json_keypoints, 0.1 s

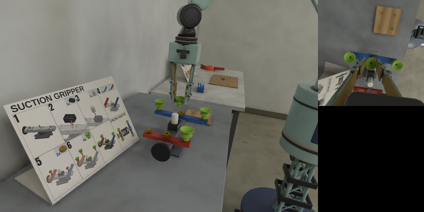R 307 -669 180, -1 0 -100, 0 100 0, 43. Base. Camera 1178 -485 500, -88 -28 -38, -33 94 6
{"arm": {"points": [307.7, -668.9, 300.1, 307.1, -700.4, 180.2, 307.0, -637.6, 180.1]}, "base": [0.0, 0.0, 0.000]}

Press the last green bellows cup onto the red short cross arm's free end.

{"arm": {"points": [358.1, -684.7, 307.7, 358.1, -715.8, 187.8, 358.0, -653.8, 187.7]}, "base": [-0.1, 0.1, 0.000]}
